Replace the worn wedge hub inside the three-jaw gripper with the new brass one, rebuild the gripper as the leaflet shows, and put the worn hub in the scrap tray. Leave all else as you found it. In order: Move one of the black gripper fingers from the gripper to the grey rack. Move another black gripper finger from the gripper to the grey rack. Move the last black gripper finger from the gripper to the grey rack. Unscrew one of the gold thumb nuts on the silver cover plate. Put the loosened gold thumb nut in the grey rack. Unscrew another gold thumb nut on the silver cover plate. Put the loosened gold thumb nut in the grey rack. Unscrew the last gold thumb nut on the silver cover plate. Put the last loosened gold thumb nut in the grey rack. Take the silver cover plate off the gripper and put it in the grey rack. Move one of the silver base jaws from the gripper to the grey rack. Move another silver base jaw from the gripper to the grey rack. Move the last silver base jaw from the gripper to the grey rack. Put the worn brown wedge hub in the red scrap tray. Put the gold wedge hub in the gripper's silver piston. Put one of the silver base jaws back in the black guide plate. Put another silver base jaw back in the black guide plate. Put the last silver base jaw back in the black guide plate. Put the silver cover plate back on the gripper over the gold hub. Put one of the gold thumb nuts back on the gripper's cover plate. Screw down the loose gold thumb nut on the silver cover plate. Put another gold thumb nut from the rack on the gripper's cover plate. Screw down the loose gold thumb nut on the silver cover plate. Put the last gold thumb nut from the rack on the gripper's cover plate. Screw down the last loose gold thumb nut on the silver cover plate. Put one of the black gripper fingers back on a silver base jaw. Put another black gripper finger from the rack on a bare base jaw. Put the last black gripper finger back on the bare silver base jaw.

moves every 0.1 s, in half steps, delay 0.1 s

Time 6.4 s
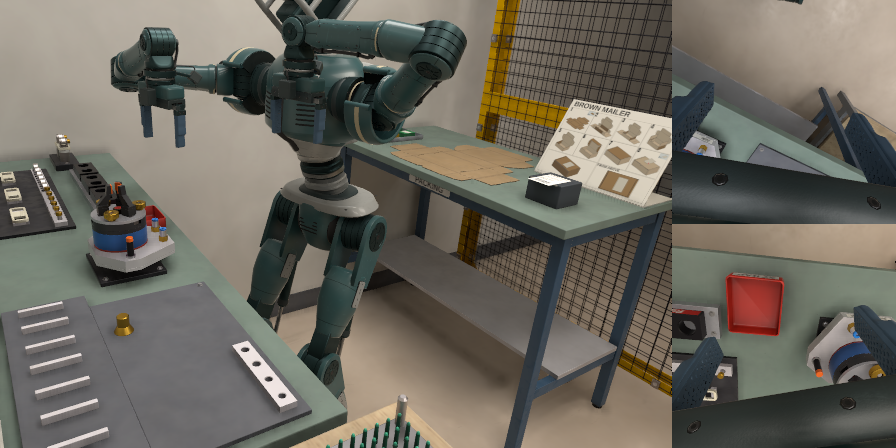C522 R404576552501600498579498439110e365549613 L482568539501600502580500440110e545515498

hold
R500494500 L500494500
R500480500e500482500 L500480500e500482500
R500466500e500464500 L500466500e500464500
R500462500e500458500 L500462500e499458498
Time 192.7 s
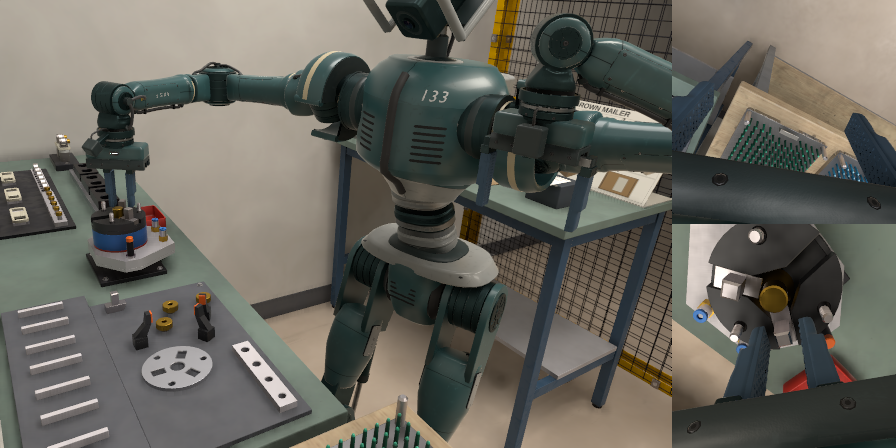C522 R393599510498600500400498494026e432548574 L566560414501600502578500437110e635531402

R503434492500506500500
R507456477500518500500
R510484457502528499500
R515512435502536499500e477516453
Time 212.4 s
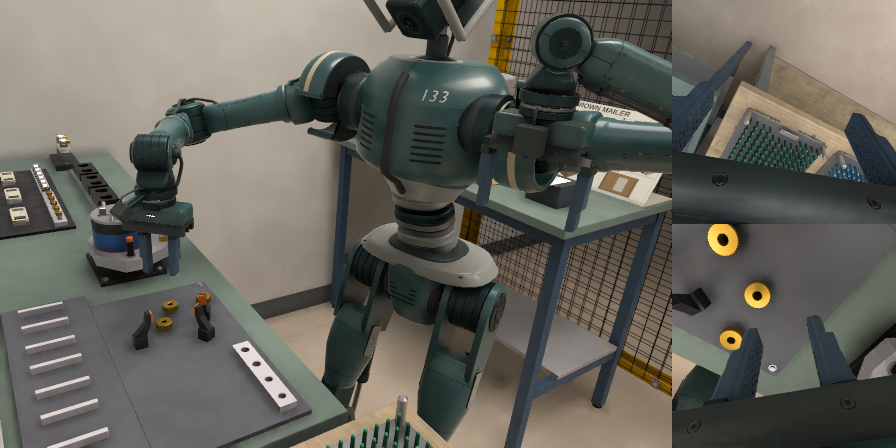C522 R428614463498600501402498518039e423563538 L566560414501600502578500437110e635531402

R521546479500516500500
R509526491
R504508498498502501500
R500500500
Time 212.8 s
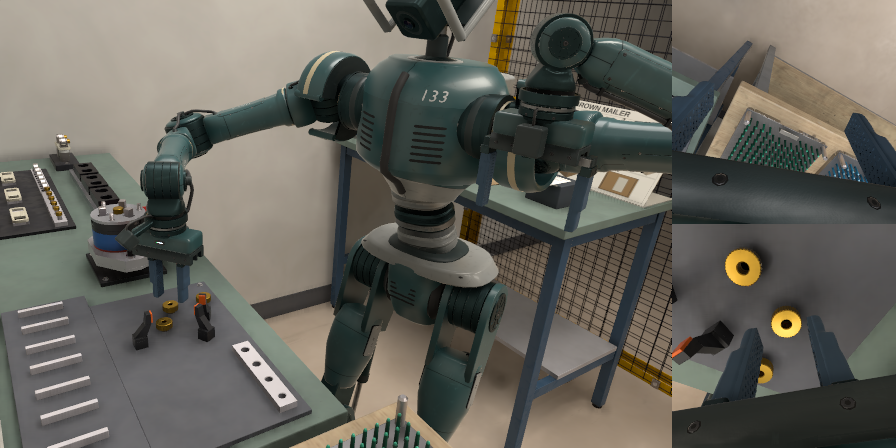C522 R432622458498600501404498528039e425568531 L566560414501600502578500437110e635531402

hold
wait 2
R497512499
R496524500
R496526500
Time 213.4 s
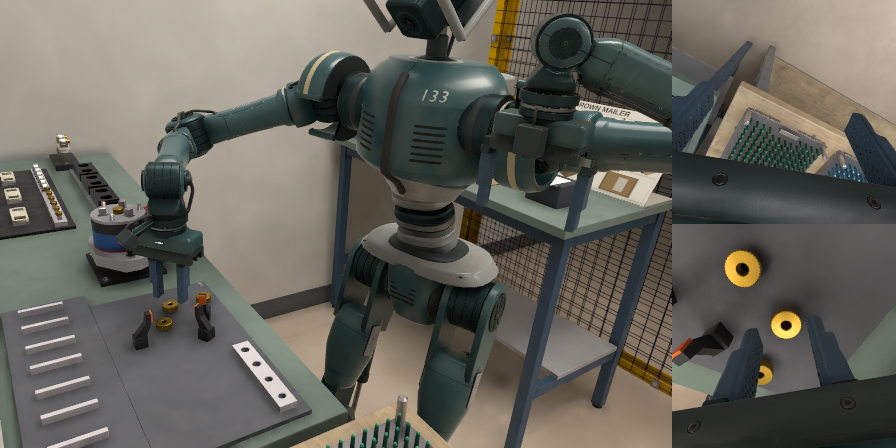C522 R432623458498600501404498528039e425569532 L566560414501600502578500437110e635531402

R497518499
R499510498
hold
hold
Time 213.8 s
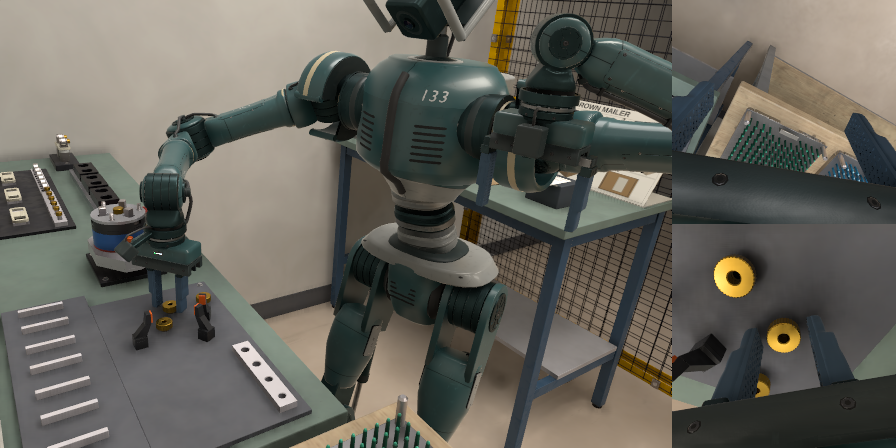C522 R432627458498600501404498528039e426570531 L566560414501600502578500437110e635531402

hold
R501500502499500498462
hold
hold
hold
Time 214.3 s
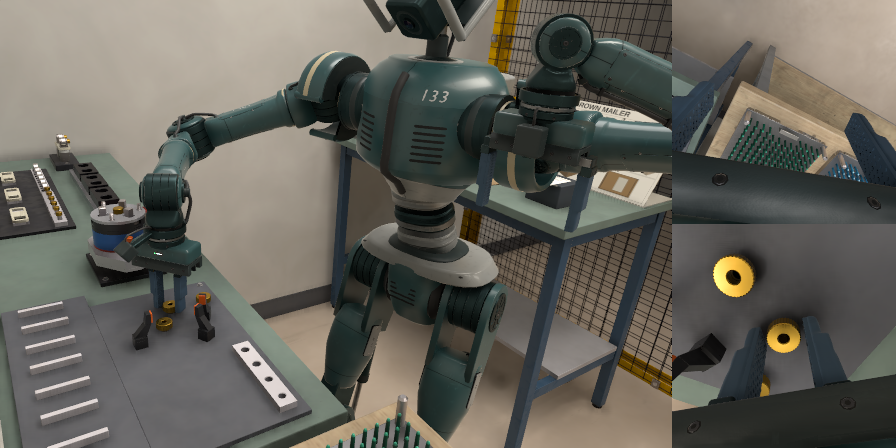C522 R432627458499600500404499528028e426570532 L566560414501600502578500437110e635531402

hold
hold
R498488501500498500500
R496466502501492502500
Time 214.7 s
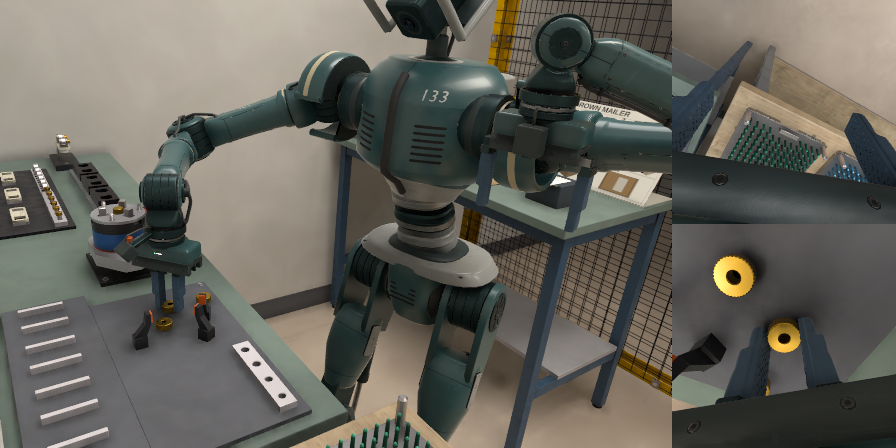C522 R432627458499600501404499528026e426570532 L566560414501600502578500437110e635531402

R486444513500476500500
R469432533502452499500
R454432551502430499500
R445440562500418500500
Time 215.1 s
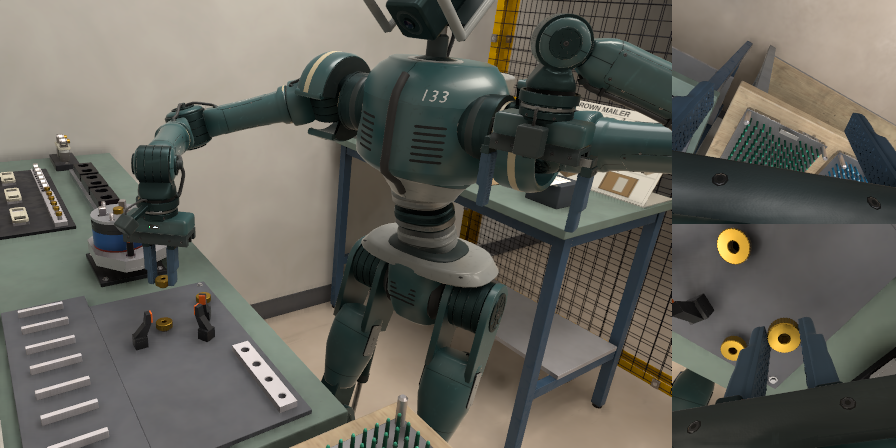C522 R426614463498600501400498501026e424565535 L566560414501600502578500437110e635531402

R443446565500410500500
R439450567502404499500
R437450568502400499500
R437448568500396500500
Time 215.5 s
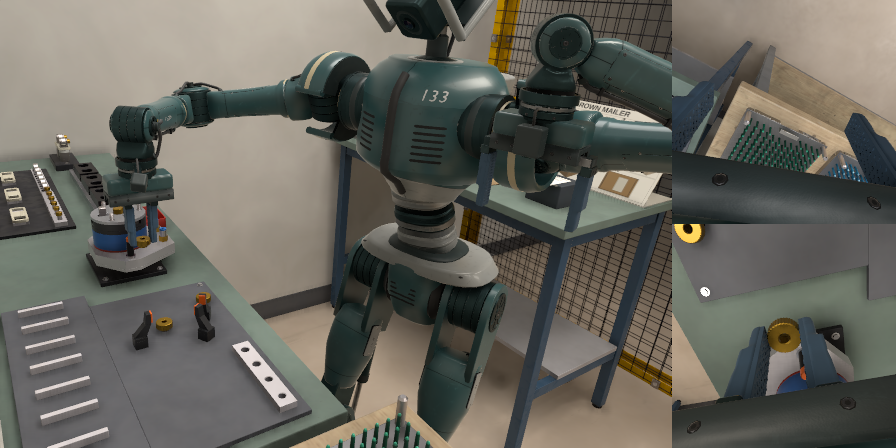C522 R413602476499600499423499437026e423556549 L566560414501600502578500437110e635531402

R437448568500394500500
R439452567500396500500
R439454567500402500500
R436452569501406502500
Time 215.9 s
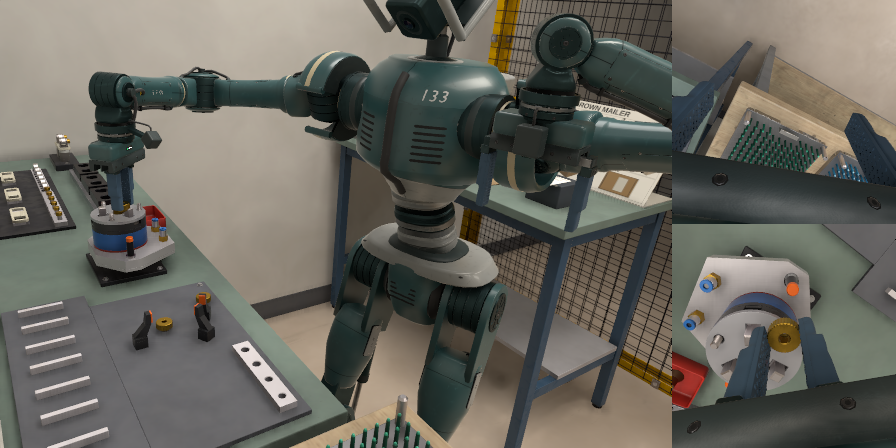C522 R399591490500600498490498400026e425550560 L566560414501600502578500437110e635531402

R438462565501414502500
R443480561502422499500
R457506545502440499500
R475534521501466502500
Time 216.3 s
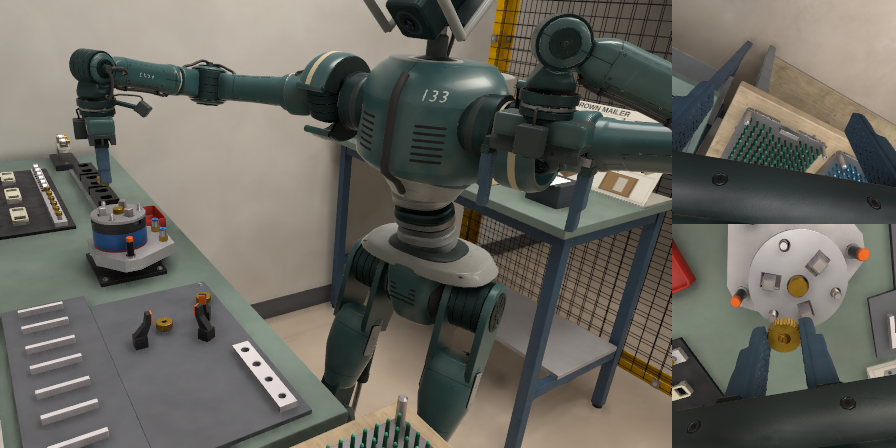C522 R387585503501600498550498413026e428547566 L566560414501600502578500437110e635531402

R491546504501486502500
R500538500
R500522500
R501508502
